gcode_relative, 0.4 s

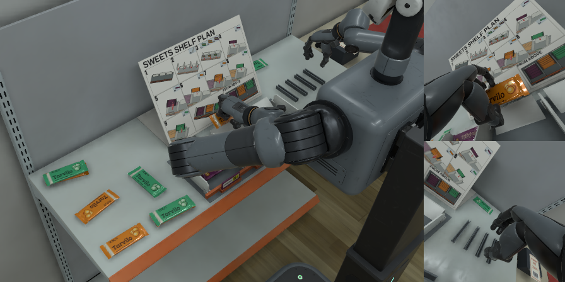R 468 -373 154, 0 0 -100, 100 0 0, 42, tips 17 17 124, 26 76 125, 6 76 125, -13 40 67. L 510 9 83, 47 1 -88, -87 -14 -47, 24, tips 17 -19 108, 26 -74 109, 6 -45 64, -13 -42 57. Base. Camera -307 838 1194, 50 -47 -73, -66 -75 3

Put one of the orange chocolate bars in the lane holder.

T1 G91 G1 X0.0 Y0.0 Z0.0 A0.0 B0.0 C0.0 S42.4
T2 G91 G1 X0.5 Y-1.0 Z-12.1 A-1.1 B0.3 C0.1 S9.3
